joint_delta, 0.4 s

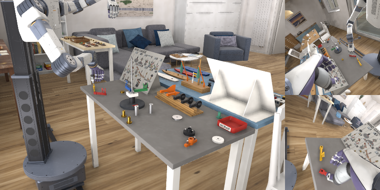R joints 34 27 -81 110 36 -52 9, 325 56 101, -7 2 -100, 31 95 0, 31, tips 15 25 124, 21 70 125, 4 71 125, -12 72 122, -28 74 109. L joints 89 83 -66 96 126 -94 -44, 421 400 513, -13 -5 -99, -38 93 0, 28, tips 15 -25 124, 21 -69 125, 4 -69 125, -13 -69 122, -28 -71 109. Torso joints 810. Base. Camera 584 -1531 598, 4 93 -36, 100 -4 0

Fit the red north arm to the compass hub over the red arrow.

R475491489443484553478503t500498500i500502500m500501500l500501500 L500500500500500500500499t500501500i500500500l500500500 B500500500
